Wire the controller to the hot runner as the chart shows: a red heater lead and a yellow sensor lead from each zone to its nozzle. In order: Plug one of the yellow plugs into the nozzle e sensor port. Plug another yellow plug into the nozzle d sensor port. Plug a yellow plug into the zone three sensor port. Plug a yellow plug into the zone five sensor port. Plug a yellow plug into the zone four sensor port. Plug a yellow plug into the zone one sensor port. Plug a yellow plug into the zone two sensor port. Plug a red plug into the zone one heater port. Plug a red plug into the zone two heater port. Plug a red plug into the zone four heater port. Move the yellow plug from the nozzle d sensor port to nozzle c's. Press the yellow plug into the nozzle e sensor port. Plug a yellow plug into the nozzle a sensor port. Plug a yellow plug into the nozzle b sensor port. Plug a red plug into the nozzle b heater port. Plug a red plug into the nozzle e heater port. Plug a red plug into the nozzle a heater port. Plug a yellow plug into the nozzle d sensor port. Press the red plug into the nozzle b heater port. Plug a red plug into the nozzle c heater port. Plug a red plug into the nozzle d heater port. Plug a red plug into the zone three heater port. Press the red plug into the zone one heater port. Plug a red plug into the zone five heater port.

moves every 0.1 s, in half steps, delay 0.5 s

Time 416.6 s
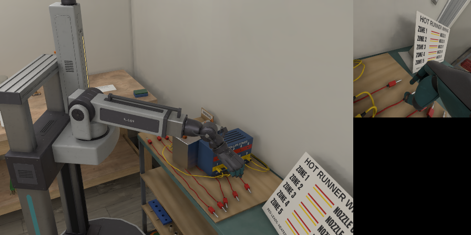C529 R569730548517597518575500434008t515528622i515567623m507536586r492531578l482532571e513680560

R493506493499536502500
R493508493500538500500
R493508493500538500500
R494508491501536503500
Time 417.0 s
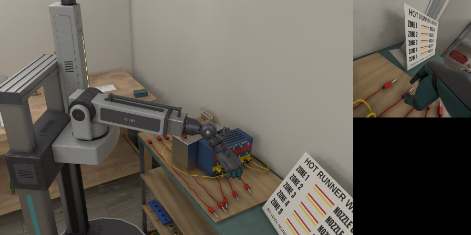C529 R567731546520597514558500419011t515527622i515569623m507536587r492531578l482532571e514681564

R496508492501536503500
R496508492499538502500
R496508492499538502500
R496508492500538500500
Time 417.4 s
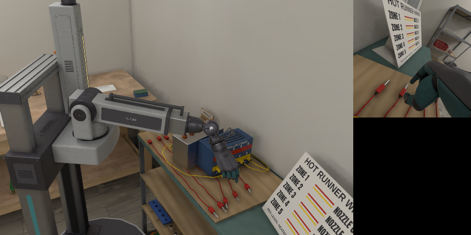C529 R566732544524597508533500406011t515526622i515569623m507536587r492531578l482532571e516682568

R496508492500536500500
R494508491501536503500
R494510491501538503500
R496510492500538500500
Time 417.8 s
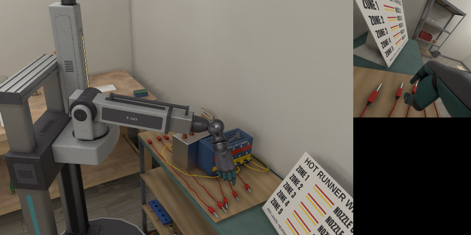C529 R564734543524597502509500400011t515526622i515569623m507536587r492531578l482532571e522683572

R496508495498536499500
R494508494498536499500
R496510492498538499500
R497510491498538499500
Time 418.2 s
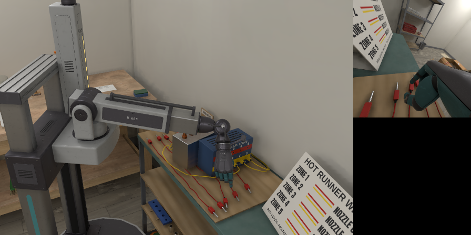C529 R563736541524597494477500403011t515526622i515569623m507536587r492531578l482532571e528685573

R496508492499536502500
R496508492499536502500
R497510491498536499500
R497512491498538499500
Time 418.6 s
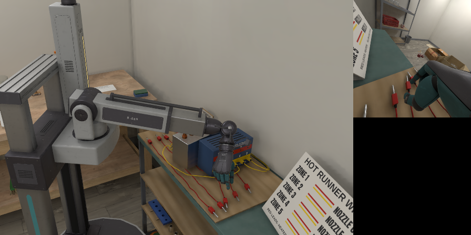C529 R561738539522597487450500413011t515526622i515569623m507536587r492531578l482532571e535687574

R497510493498538499500
R497510493498536499500
R497512493498536499500
R497512493498536499500
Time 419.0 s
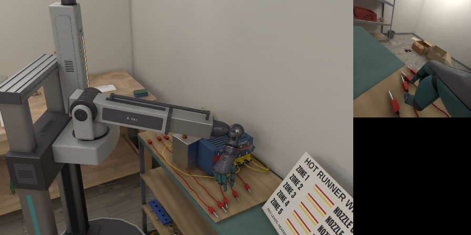C529 R560739538518596480430499428011t515526622i515569623m507536587r492531578l482532571e543689572

R497510491500536500500
R497510491500536500500
R497510493498530499500
R498506496500520500500
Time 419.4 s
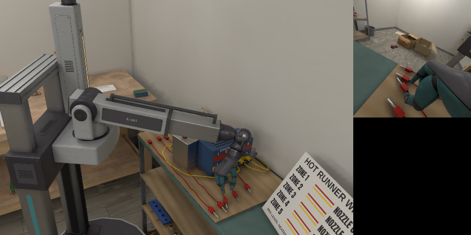C529 R559741536514596474413499451011t515526622i515569623m507536587r492531578l482532571e550691568

R499502497
R501500498500502500500
hold
hold
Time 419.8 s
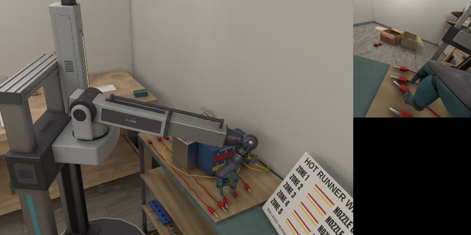C529 R558744534506595470402500480011t515526622i515569623m507536587r492531578l482532571e556693563

R502506497
R501512496501502498500
R501516496501504498500
R501520496500504500500
R501522496500504500500
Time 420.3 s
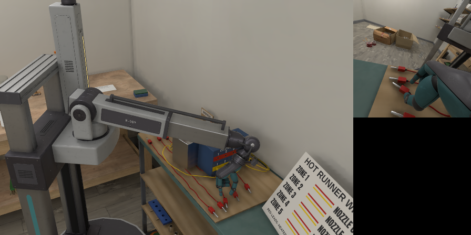C529 R557745534504595469401500486011t515526622i515569623m507536587r492531578l482532571e558694561

R499520497
R501516498
R501510498
R501506498
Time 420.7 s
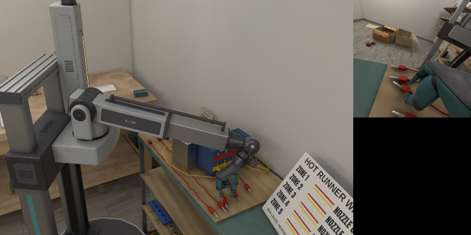C529 R557746533504595470401500487011t515526622i515569623m507536587r492531578l482532571e558696560

hold
hold
hold
Rt500501500
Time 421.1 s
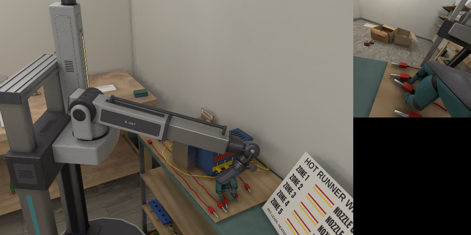C529 R557751533504595469401500489011t515526622i515569623m507536587r492531578l482532571e559700559

Rt500504500i500497500
hold
Rt500504500i500496500
Rt500504500i501496499
Ri501495499
Rt500503501i500498500
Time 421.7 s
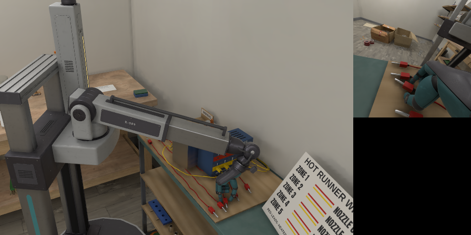C529 R557752533504595469401500489011t515527622i515569623m507536587r492531578l482532571e559700559

Rt500503500i500502500
R500500500t500504500i499507501
Rt500505500
Rt500505500
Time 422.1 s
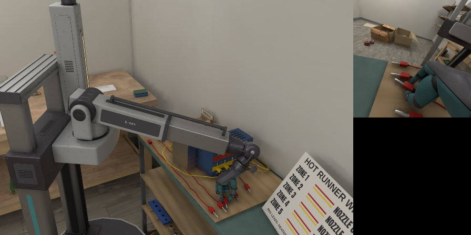C529 R557752533504595469401500489004t515531622i515564623m507536587r492531578l482532571e559700559

Rt500505500
Rt500505500
Rt499505500
Rt499505499
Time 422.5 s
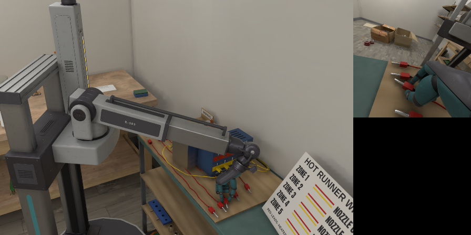C529 R557752533504595469401500489001t515534622i516565623m507536587r492531578l482532571e559700559

Rt501511495i502486498m500499499r500500498l501500499
Rt503527485i505468491m500498496r500499496l501499497
Rt506539473i508455480l502499496
Rt505534479i506466487m500498496r500499496l502499496
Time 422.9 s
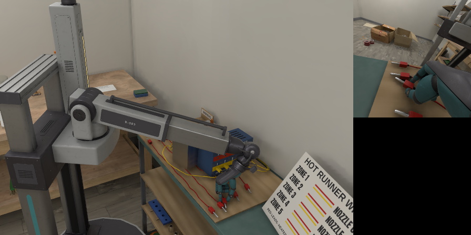C529 R557752533504595469401500489000t516539623i515569623m507536587r492531578l482532571e559700559

Rt503527486i503476492m500498496r500499496l502500496
Rt503522490i503480495m500498496r500499496l501499496
Rm500498496r500499496l501499496
R502496501m500498496r500499496l501499496
R501488503t502522489m500498496r500499496
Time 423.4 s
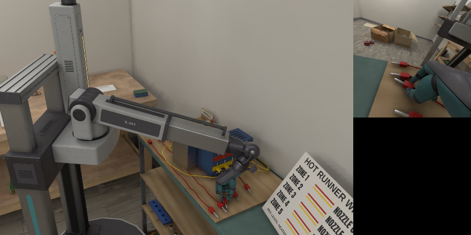C529 R557752533504595469401500489000t516540622i516565623m506536586r492531576l482532569e559700559

R498482503m500499496r500499496l500500498
R496480507i502481495m501499496r500499496l500501498
R491484506m501499496r500499496
R486486503t503523489m501499496r500500496l500501499
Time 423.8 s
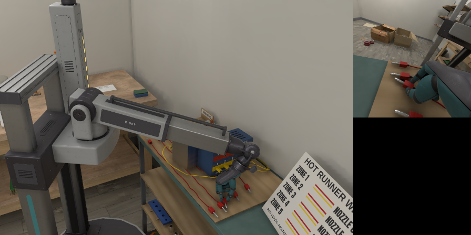C529 R557752533504595469401500489000t516540622i516565623m506535583r492530572l484530563e559700559

R479490498m500499496l500501499
R473492496m500499496
R471496497m500499496r499501498
R474498499m500499496
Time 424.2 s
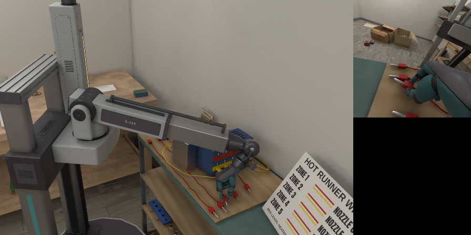C529 R557749534504595469401501489000t516539622i517564623m506534580r492529568l484530559e558697560

R476500500
R474500502m500500497
R479500503
R484500502
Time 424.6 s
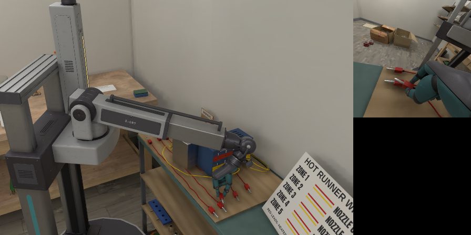C529 R552746534504595470401501489000t516539622i516564623m507533575r492528565l483531557e553695560

R492502502
hold
hold
hold
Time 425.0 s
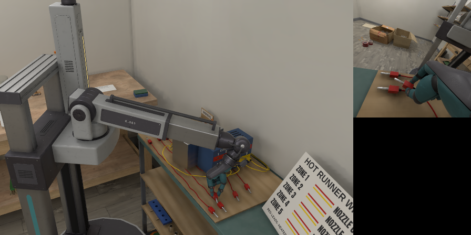C529 R547746534504595469401501489000t516539622i516564623m507532572r492529564l483531557e547695561

R501500496
R500500493
R500500490
R498500489
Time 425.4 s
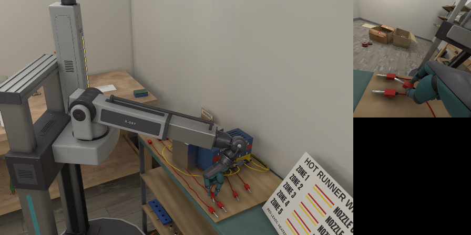C529 R544746535504595469401500489000t516539622i516564623m507533570r492529564l483531557e545695561

R498500489
R498500489
R500500490
R501500498t505529484i504474492
R502500501t506531482i505472490
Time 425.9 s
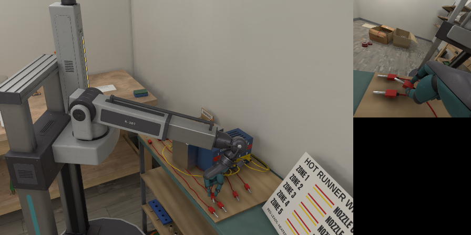C529 R544746534504595470401500489000t516539622i516564623m507533570r492529564l483531557e545695560

hold
hold
Rt505529484i505471490
hold
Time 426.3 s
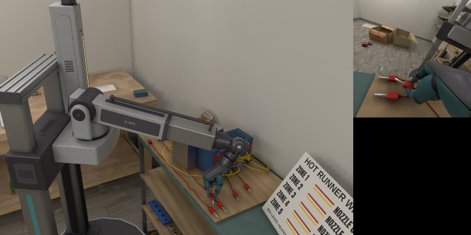C529 R543746532504595470401500489000t515539622i516564623m507533570r492529564l483531557e545695559

Rt505530482i506468488
Rt506536477i507462484
R502494501500492500500t506539473i508458480
R505490503502484501500t507540472i509457479
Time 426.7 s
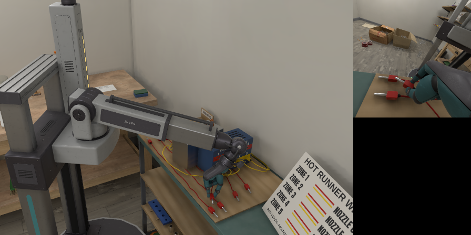C529 R544746533504595470401500489000t516541622i515565623m507533570r492529564l483531557e545695559

R509484508502474501500
R511480512503468499500t505535478i507462484m500500499r500500498l501500500
R510480514503466499500t503528485i505470490m500499498l501500499
R512482515503464499500t501520490i503479494
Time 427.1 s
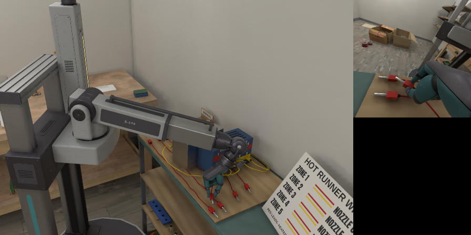C529 R544746533504595470401500489000t517541622i515565623m507533570r492529564l483531557e545695559

R510482517503464499500t502520491m500500499
R510482517503464499500l500500501
R512482515503464499500
R514482515502464501500
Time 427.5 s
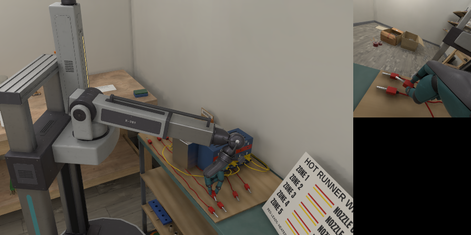C529 R545743535509596472404500472000t517541622i515565623m507533570r492529564l483531556e542692564

R513484516502466501500
R512484515503464499500
R512486515503464499500
R513486513503466499500t502523488i504477493m500500501l501500501
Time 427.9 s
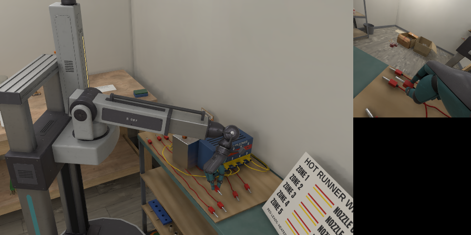C529 R548739539516596478415501447000t517540622i515565623m507532569r492529563l483531555e537688570

R513486513503464499500t501521490i503479494
R513486513503464499500
R511488512502464501500t501522489i504477493
R511490512502464501500t501520490i503479494
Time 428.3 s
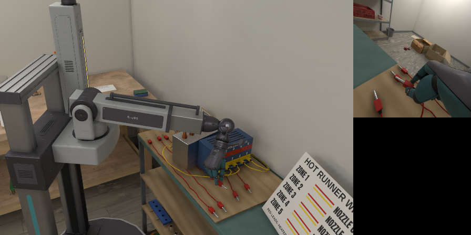C529 R551735543520597484433502426000t517540622i515565623m507532569r492529563l483531556e532684575

R511490512503466499500
R509490511503466499500
R509490511502464501500
R509492511502464501500
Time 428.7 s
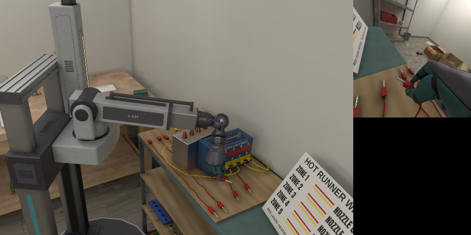C529 R553732546523597492455504411000t517541622i515565623m507533570r492529563l483531556e526681578

R509494511503466499500t501522489i504476493
R508494510503466499500t502526486i505472491
R508494510502464501500t501522489i504476493m500500499
R506494509502464501500t502526487i505472491
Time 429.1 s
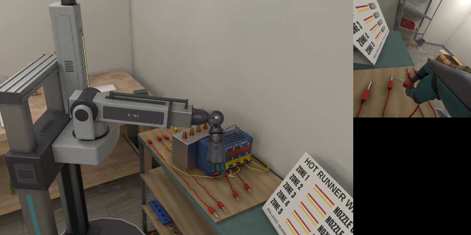C529 R555730549524597499477505403000t517541622i515565623m507533570r492529563l483531556e521678579

R506494509502464501500t501519491i504479494
R506496509502466501500t501524488i504474492
R504498505500480500500t502528485i505469489
R503498499501494498500i505470490
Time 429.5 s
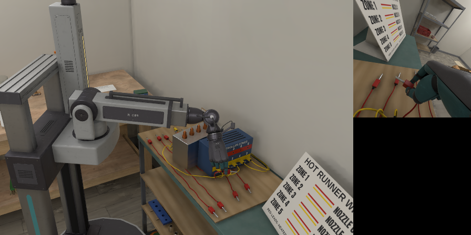C529 R557728553522597508508506400000t517541622i515565623m507533570r492529563l483531556e516677578

Rt501519491i504479494l501500500
hold
R501500498500500500500i501478494l501500501
hold
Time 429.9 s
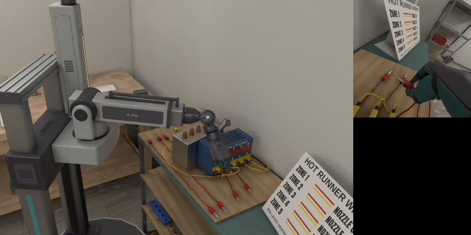C529 R558727555518598513531507405000t517541622i516565623m507533570r492529563l483531556e512675575

R502500501500488500500
R504500505500474500500t502521490i503480494
R504498508502466501500
R504498508502464501500t503523489
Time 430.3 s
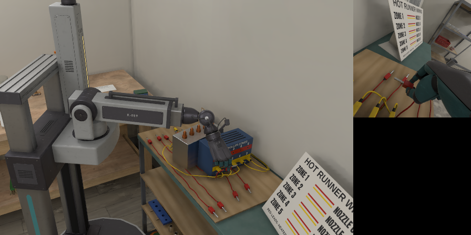C529 R559726555518597515537507407000t516541622i517565623m507533570r492529563l483531556e511675575

R506498506500466500500t503527487i504475492
R506498506500464500500t504530483i505470489
R504498505500464500500t505534480i507465486
R502500504500466500500t506536477i508461483
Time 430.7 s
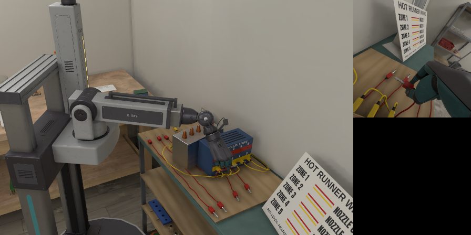C529 R559726556516597516546507411000t516539622i515564622m507533570r492529563l483531556e510675574

R504500505501464498500t506539473i508457479
R504500505503464499500t506536477i508461483
R502500504501466498500t505532481i507465486
R502500504501466498500t505536477i508461482
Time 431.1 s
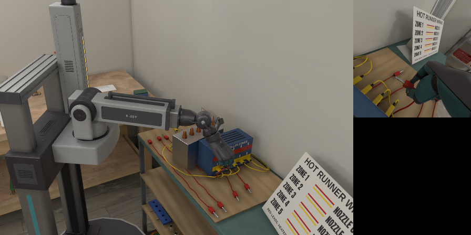C529 R559726558511597519565508425000t516540622i515565623m507533570r492529563l483531556e508675570

R502500501501464498500t506539474i509457479
R502500501502464497500t506539473i509456478
R502502501504464498500
R500502500503464499500
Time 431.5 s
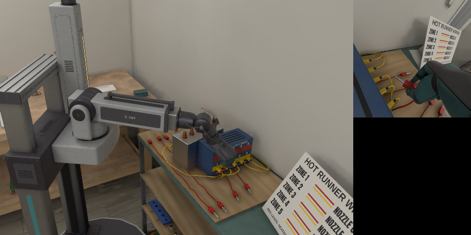C529 R560726560505597522585508448000t516541622i515565623m507533570r492529563l483531556e507675565

R500502500501466498500
R500502500502464497500
R502502501504464498500t505535478i508460482
R501502498504464498500t504532481i507464485
